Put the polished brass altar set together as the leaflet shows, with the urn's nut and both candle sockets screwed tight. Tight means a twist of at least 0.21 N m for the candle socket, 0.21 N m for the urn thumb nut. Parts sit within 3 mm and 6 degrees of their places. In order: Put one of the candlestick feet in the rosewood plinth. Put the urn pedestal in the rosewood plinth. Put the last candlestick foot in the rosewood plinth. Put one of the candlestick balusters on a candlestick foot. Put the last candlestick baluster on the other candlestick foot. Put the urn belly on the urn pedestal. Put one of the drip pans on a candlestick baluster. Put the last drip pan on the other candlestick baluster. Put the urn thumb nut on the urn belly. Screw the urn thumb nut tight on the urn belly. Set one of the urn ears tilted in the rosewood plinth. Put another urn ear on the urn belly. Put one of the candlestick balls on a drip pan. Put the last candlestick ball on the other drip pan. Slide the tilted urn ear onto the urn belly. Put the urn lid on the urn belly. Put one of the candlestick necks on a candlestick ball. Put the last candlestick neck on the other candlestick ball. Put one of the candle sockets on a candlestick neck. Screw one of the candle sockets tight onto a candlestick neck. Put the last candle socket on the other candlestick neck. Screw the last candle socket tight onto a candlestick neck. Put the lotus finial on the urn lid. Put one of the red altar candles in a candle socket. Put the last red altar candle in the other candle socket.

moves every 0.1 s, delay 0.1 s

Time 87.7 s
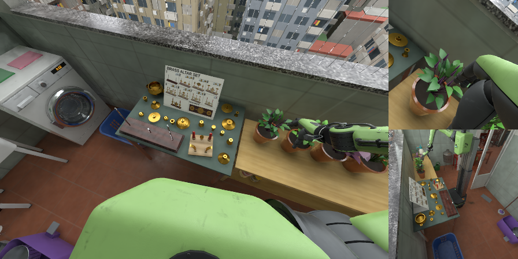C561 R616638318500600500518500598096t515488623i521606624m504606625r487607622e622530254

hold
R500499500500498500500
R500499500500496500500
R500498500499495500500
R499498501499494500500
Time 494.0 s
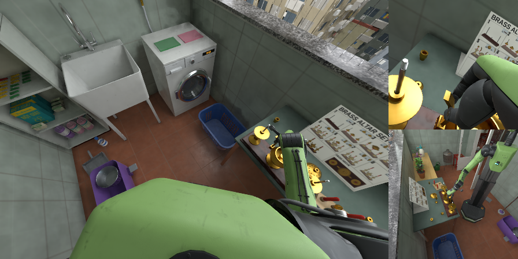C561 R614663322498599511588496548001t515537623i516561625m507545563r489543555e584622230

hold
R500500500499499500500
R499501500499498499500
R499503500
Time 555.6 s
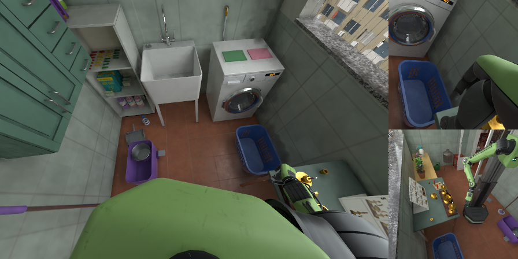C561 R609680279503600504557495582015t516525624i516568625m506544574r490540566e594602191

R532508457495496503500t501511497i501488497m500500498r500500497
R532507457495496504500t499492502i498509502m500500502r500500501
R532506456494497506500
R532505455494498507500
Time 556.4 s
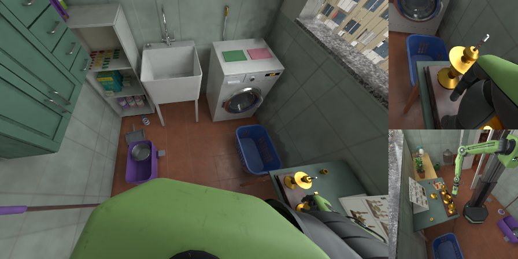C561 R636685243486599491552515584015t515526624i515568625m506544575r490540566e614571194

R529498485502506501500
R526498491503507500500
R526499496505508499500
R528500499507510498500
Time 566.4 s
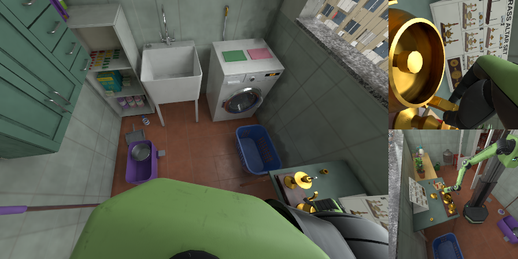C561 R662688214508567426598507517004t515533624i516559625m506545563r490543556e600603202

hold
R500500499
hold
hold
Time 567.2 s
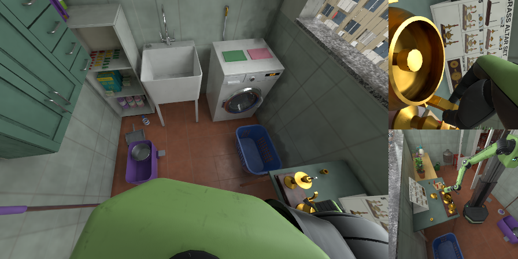C561 R662688213510568427598507519003t516534624i516559625m506545563r490543556e600602200

R501500500498500501500
hold
hold
hold
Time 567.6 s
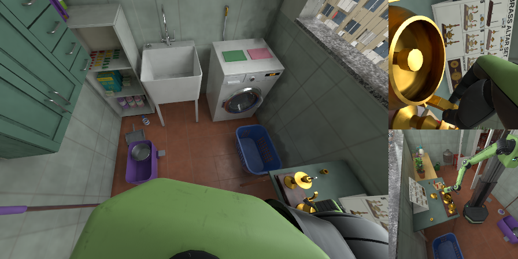C561 R662688213509566426598508520003t516534624i516559625m506545563r490543556e600603201

R500499499
R500499498
hold
R500500499501500500500
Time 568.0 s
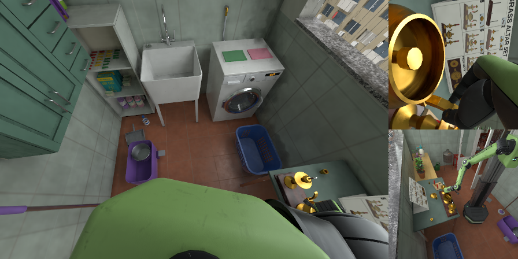C561 R662688213510566426598508520002t516534624i516559625m506545563r490543556e600602201

hold
hold
R500499501500500500500
hold
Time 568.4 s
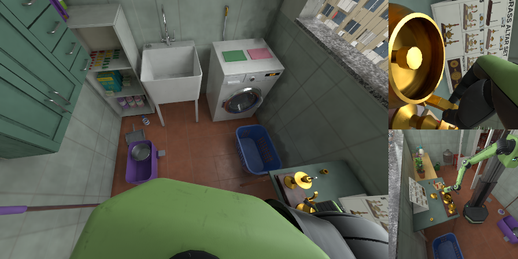C561 R662688212510567426598507520002t516534624i516559625m506545563r490543556e600602200

R500500500
R500501500501499500500
R500502501
R500502501499500501500
R500502501
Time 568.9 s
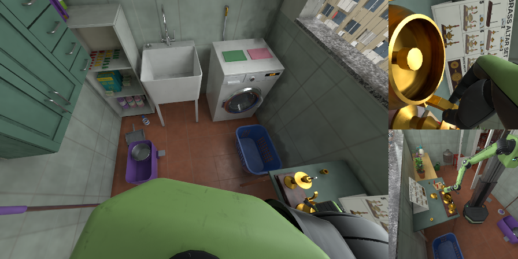C561 R662689213510568427598507521002t516534624i516559625m506545563r490543556e600602200

hold
hold
hold
hold
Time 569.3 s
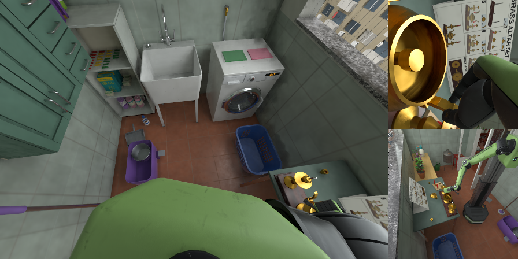C561 R662689213509567426598509520002t516534624i516559625m506545563r490543556e600603201

R499499500502500499500t502525489i505475488
R498499501504500498500t501522491i504477490
R498499502506500497500t501520492i504479491
R498499503506500498500t501519493i503480491
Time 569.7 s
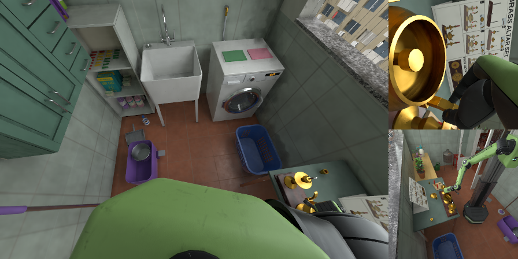C561 R662689213510569428598507520002t516535624i516559625m506545563r490543556e600602200

R498501502504500499500t501517494i501480492
R498502503i501481492
R499502502501500500500t502516494i503482493
R499502502501500500500
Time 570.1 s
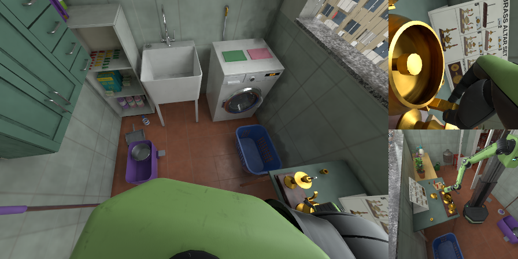C561 R662689214512572432598503521003t516534624i516560625m506545563r490543556e600601199

hold
Rt501516495
Rt501515495
hold
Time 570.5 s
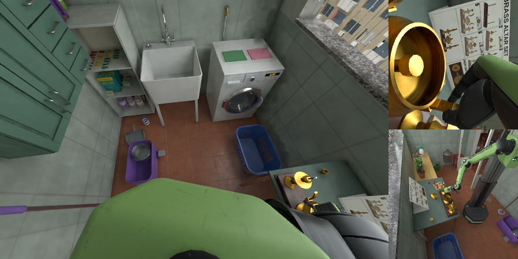C561 R662690214512573433598503521003t516534624i517560625m506545563r490543556e600601199

hold
R499502501501501500500
R499503501503502499500
R499504501504502499500
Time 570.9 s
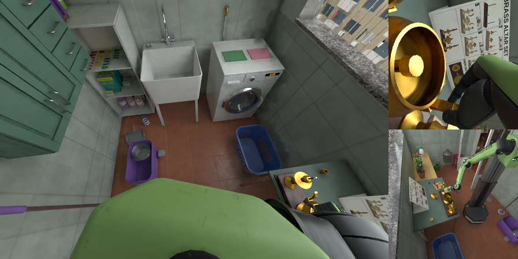C561 R662690214511573433598503520003t516534624i517560625m506545563r490543556e600601199

R499504500505501499500
R499504500
R500502500502500500500
hold
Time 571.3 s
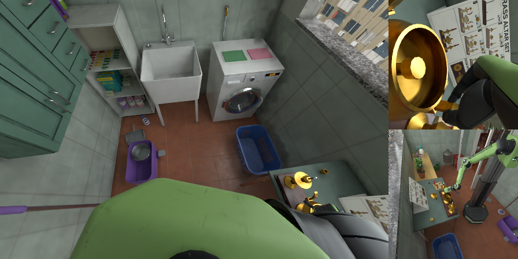C561 R662692215511577437598501518003t516534624i517560625m506545563r490543556e599601198

R499501501t502515495i502483494
hold
R499500501
Rt501511496i501487495
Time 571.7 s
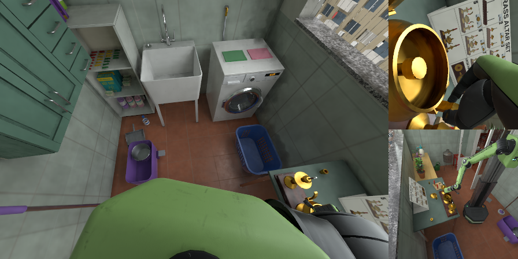C561 R662692215511577438598501518003t516534624i517560626m506545563r490543556e599601198

Rt500504499i500495499
Rt500499500i500501500
Rt500498500i501502500
Rt500497500i500503500
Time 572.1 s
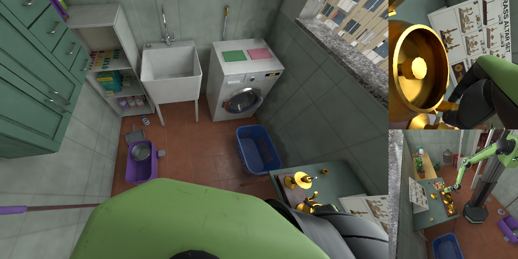C561 R661692215511577438598501518005t516533624i516561626m506545563r490543556e599601198

Rt500496500i500504500
Rt500493500i499507499m500499505r500498504
Rm500500506r500499505
Ri499504500m500500506r500499505
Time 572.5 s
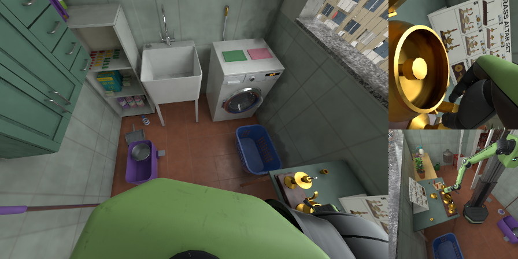C561 R661692215511577438598501518011t516529624i516566626m506545564r490543556e599601198

Rt499498500m500500506r500499506
R500498500500499500500m500499505
R500491500500497499500r500499504
R500484501500495498500
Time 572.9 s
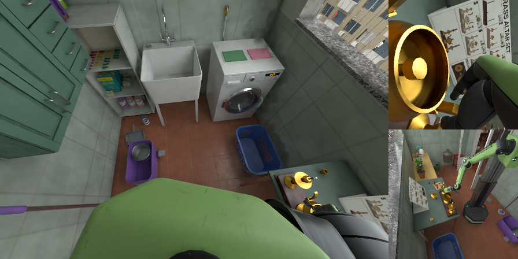C561 R661692215511577438598501519017t515525624i516570626m507544572r490541564e599601198

R498482506503493498500m500500501
R498483514506492499500
R500487526511494498500
R506492537514499498500
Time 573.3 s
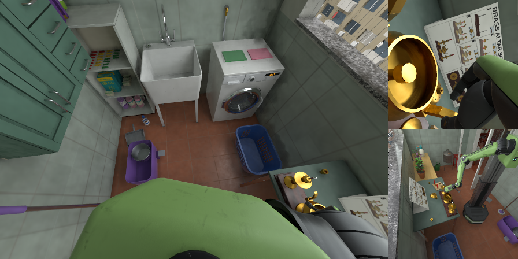C561 R661685218519579442596497528017t515524624i516570626m507544574r490540566e604593193

R514498543515504497500
R522500544515507497500
R523501545514508497500
R522500546514509498500
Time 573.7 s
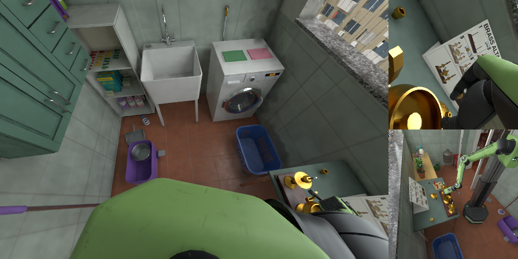C561 R667684235521589459597488523017t515524624i516570626m507544574r490540566e605595199

R519499547514510499500
R516499547514511499500
R513498548514510500500
R511497549513509501500
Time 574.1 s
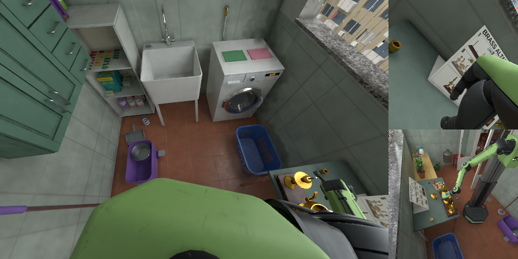C561 R675685255517595475598484506017t515524624i516570626m507544574r490540566e604604214

R508496549513509502500
R505494549513508502500
R502493549512507503500
R500493549511506504500
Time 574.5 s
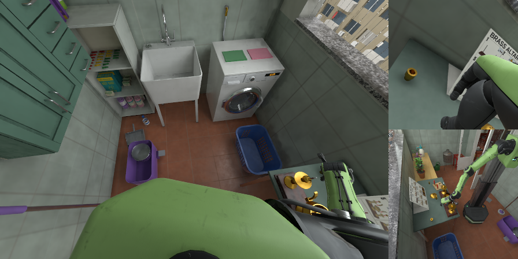C561 R678683276512599492599487490017t515524624i516570626m507544574r490540566e602608232

R499493548511505504500
R498493545511504504500
R499494539509503504500
R499495532507502504500
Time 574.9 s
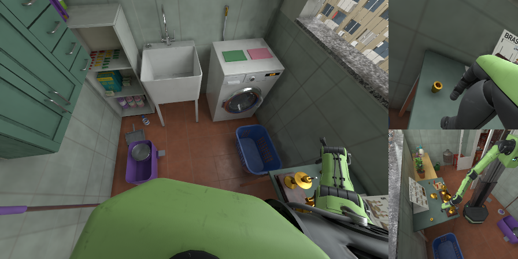C561 R678681297506600507598495481017t515524624i516570626m507544574r490540566e601607249

R499497519
hold
R500500499
hold
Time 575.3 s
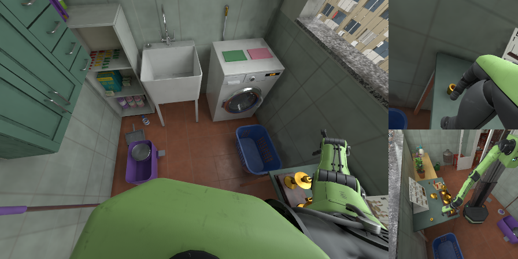C561 R678680306503599513598500479017t515524624i516570626m507544574r490540566e601603258

hold
Rt500496501i500505501m499500504
Rt500485503i500517502m499504522
Rt500473501i504527500m498526543
